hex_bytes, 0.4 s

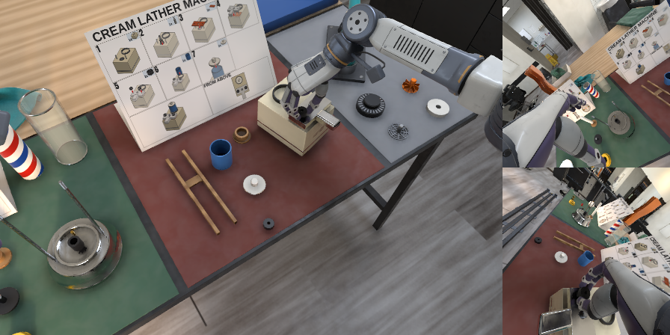R 117 657 576, -3 100 0, -96 -3 -28, 16, tips 15 32 124, 24 61 125, 7 64 125, -10 42 56, -22 41 51. L -310 385 202, 0 100 0, 54 0 -84, 96, tips 15 12 123, 21 -106 124, 4 -106 125, -13 -107 122, -28 -104 102. Camera 794, 0 84 54, 100 0 0

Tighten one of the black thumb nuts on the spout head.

80D80380280B7F3B1AFDD8008008008008008008008008008008008008008008007FF800800800800800000800800800800800800800800800800800800800800800
